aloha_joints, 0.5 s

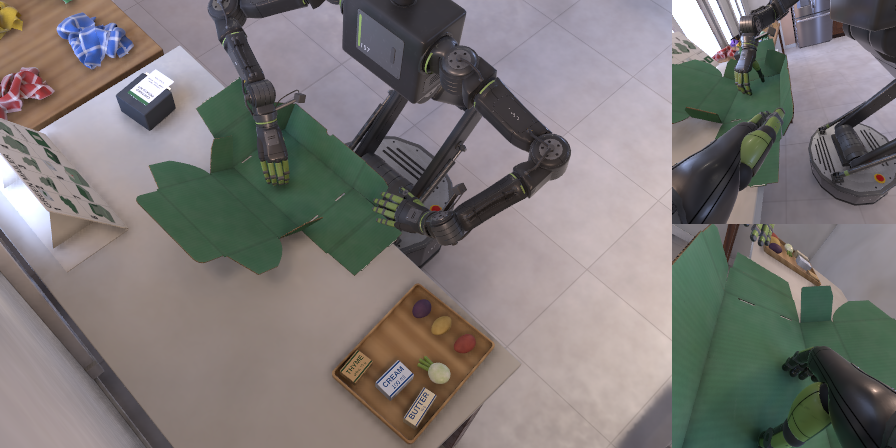R joints 68 41 -86 112 64 -49 12, 427 -42 796, 1 1 -100, 47 88 1, 84, tips 16 -5 124, 21 96 126, 4 94 124, -13 97 121, -28 97 106. L joints 76 86 -91 102 131 -76 -62, 302 347 848, -37 -13 -92, -27 96 -3, 30, tips 55 -104 74, 27 -144 96, 4 -153 102, -17 -145 97, -40 -121 88. Torso joints 346. Base. Camera 1149 892 2506, -36 -35 -87, -72 70 1
[1.327, 1.499, -1.585, 1.773, 2.290, -1.329, -1.085, 0.31, 0.055, -0.104, 0.074, 0.027, -0.144, 0.096, 0.004, -0.153, 0.102, -0.017, -0.145, 0.097, -0.040, -0.121, 0.088, 1.194, 0.721, -1.498, 1.952, 1.116, -0.859, 0.203, 0.88, 0.016, -0.005, 0.124, 0.021, 0.096, 0.126, 0.004, 0.094, 0.124, -0.013, 0.097, 0.121, -0.028, 0.097, 0.106, 0.346, 0.000, 0.000, 0.000]

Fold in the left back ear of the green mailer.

[1.250, 1.679, -1.622, 2.083, 2.207, -1.249, -0.956, 0.31, 0.056, -0.104, 0.074, 0.027, -0.144, 0.096, 0.004, -0.153, 0.103, -0.017, -0.145, 0.098, -0.040, -0.123, 0.084, 1.169, 0.737, -1.505, 1.952, 1.102, -0.827, 0.193, 0.85, 0.016, -0.001, 0.125, 0.021, 0.095, 0.126, 0.004, 0.095, 0.125, -0.013, 0.096, 0.121, -0.028, 0.098, 0.106, 0.341, 0.000, 0.000, 0.000]
